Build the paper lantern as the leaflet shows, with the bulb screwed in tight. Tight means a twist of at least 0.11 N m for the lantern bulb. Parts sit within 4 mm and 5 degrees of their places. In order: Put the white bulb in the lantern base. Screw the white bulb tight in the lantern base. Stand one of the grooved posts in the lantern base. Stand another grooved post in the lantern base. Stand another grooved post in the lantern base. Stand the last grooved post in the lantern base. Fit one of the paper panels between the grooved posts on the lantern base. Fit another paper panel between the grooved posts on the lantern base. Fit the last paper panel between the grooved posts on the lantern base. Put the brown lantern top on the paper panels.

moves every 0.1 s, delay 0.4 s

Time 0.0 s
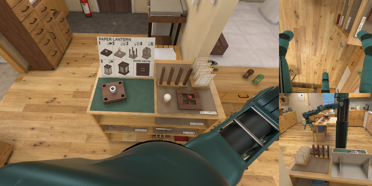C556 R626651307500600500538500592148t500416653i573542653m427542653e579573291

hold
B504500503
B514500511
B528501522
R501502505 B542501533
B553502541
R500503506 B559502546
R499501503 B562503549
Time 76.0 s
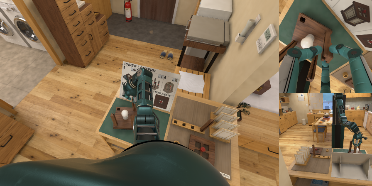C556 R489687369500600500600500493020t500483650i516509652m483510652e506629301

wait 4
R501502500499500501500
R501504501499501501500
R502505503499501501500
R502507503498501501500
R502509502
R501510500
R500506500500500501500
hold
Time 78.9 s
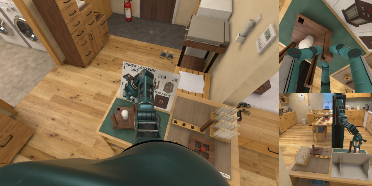C556 R490692370498600497600502491021t500482650i516509652m483510652e507627304

hold
hold
hold
R500490500
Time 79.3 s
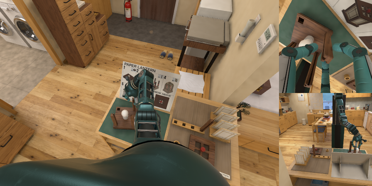C556 R490692370498600497600502491041t500471653i525514652m475514653e507627304

R501479500500499500500
R510471500500494502500
R522470501500486503500
R540484503503475502500
R555501504506467500500
R562513502508465497500
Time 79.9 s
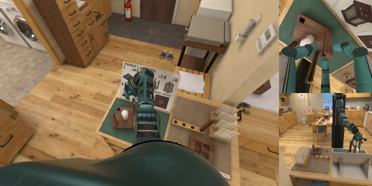C556 R490688370498600497600502492042t500471653i525515652m475515653e507627304

R562517500509465494500
R560517497510465492500
R559515495510465491500
R560512491509463491500
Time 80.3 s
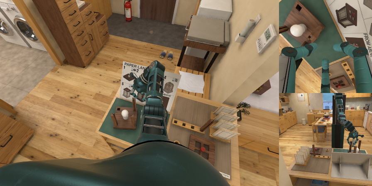C556 R505682371496600501597503525042t500471653i525515652m475515653e515621309

R561509488507461490500
R561504484504458490500
R560500480501456490500
R559494477499454490500
